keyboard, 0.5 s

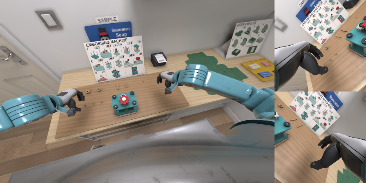R 150 436 309, 0 100 0, -31 0 95, 66, tips 15 6 124, 24 87 125, 7 87 125. L -293 431 197, 0 100 0, 13 0 -99, 40, tips 15 -19 124, 23 -74 125, 6 -74 125. Base. Camera 622, 0 85 53, 100 0 0

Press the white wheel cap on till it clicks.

L> a12 f5 s1 q1
